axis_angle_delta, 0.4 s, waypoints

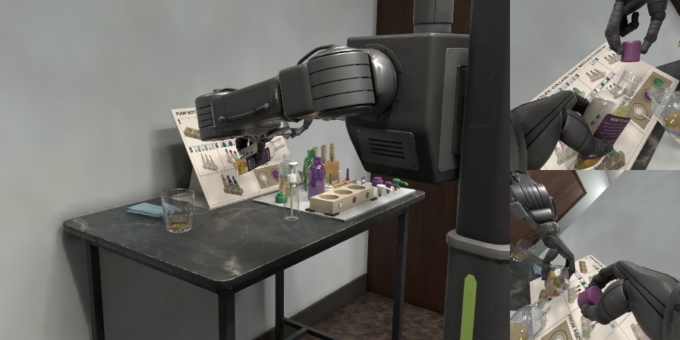R 667 -231 195, 32 56 -77, 38 66 64, 27, tips 14 20 104, 20 59 105, 6 60 105, -8 36 47, -18 35 43. L 666 -95 137, 42 -15 -89, -87 21 -45, 38, tips 15 -11 105, 18 -63 106, 3 -61 106, -11 -59 102, -23 -56 92. Base. Camera -483 828 397, 76 -62 -20, -63 -78 -1

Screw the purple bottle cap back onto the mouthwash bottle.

right position: -0.1 -4.9 3.4; gripper: 1.1; thumb: 0.1 1.2 -0.3; index: -0.1 -0.6 -0.1; middle: 0.0 -0.7 -0.2; ring: 0.0 -0.1 0.0; little: 0.1 -0.1 0.1
left position: 0.5 1.3 1.6; rotation: -0.94 0.34 0.00 16.9; gripper: 2.3; thumb: -0.1 -2.8 -0.6; index: 0.0 1.4 -0.3; middle: 0.1 0.7 -0.2; ring: 0.1 0.2 0.0; little: 0.0 0.1 0.0
base: 0.0 0.0 0.0
